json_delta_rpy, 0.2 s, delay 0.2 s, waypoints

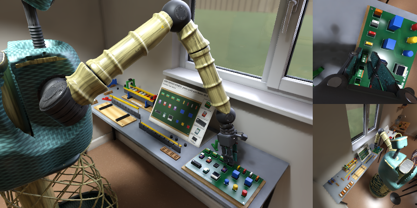R 715 -469 793, 7 -25 -97, -98 -22 -2, 26. Base. Camera 1 -950 1515, 46 75 -47, 85 -52 -1

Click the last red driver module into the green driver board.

{"arm": {"position": {"x": 18.3, "y": 9.5, "z": 17.9}, "rotation": {"roll": 4.5, "pitch": -0.9, "yaw": -2.4}}}
